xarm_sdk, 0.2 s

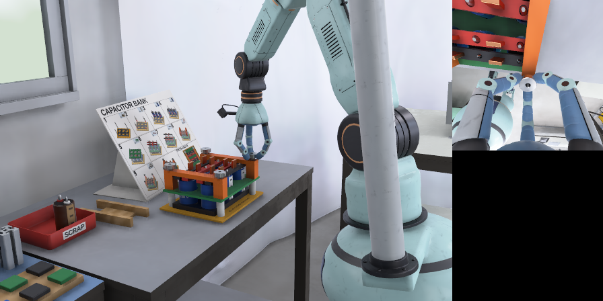R 358 -209 132, 0 0 -100, -39 -92 0, 23, tips 0 -19 146, 17 10 146, -16 10 146. Base. Camera -218 948 493, 48 -84 -26, -87 -49 -2
arm.set_servo_cartesian([357.7, -208.5, 131.6, -179.9, 0.1, -22.8])
arm.set_gripper_position(135)
arm.move_thumb(0.0, -19.4, 146.4)
arm.move_index(17.1, 10.1, 146.5)
arm.move_middle(-16.1, 9.5, 146.3)
base.move(0.0, 0.0, 0.0)

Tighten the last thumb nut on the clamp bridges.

arm.set_servo_cartesian([359.1, -208.5, 132.7, -179.9, 0.1, -52.3])
arm.set_gripper_position(46)
arm.move_thumb(0.0, 1.1, 135.7)
arm.move_index(-9.0, -4.7, 129.2)
arm.move_middle(9.9, -6.4, 128.5)
base.move(0.0, -0.1, 0.0)
